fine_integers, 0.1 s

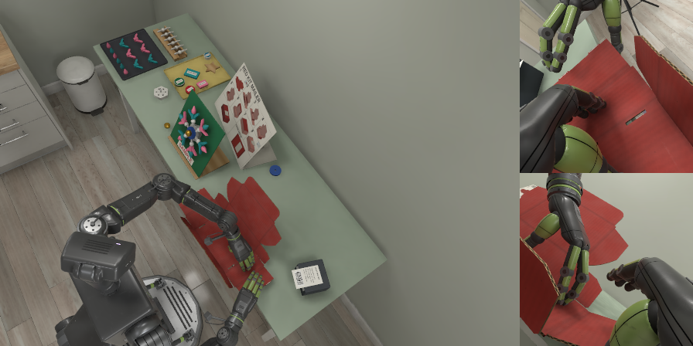R 436 -201 892, 67 37 -64, 56 31 77, 96, tips 16 -10 123, 21 106 124, 4 107 125, -13 107 122, -29 105 102. L 461 -77 867, 1 0 -100, -2 100 0, 96, tips 15 12 123, 21 -105 125, 4 -107 126, -12 -107 122, -28 -103 103. Base. Camera 170 -390 2444, 34 33 -88, 82 -57 10
43566,-20107,89180,12793,21633,10100,9600,1599,-956,12269,2104,10617,12404,428,10665,12496,-1255,10717,12169,-2851,10470,10200,46064,-7710,86730,-340,31317,64,9600,1540,1183,12265,2113,-10460,12461,362,-10744,12553,-1229,-10689,12182,-2801,-10296,10304,0,0,0

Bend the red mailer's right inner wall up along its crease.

43637,-20085,90077,12631,21776,10170,9600,1549,-825,12292,2128,10624,12380,424,10649,12498,-1250,10702,12173,-2848,10489,10234,45898,-7526,85557,-341,31443,804,9600,1625,1256,12275,2133,-10629,12434,254,-11026,12550,-1223,-10626,12181,-2836,-10414,10207,-6,-3,-1
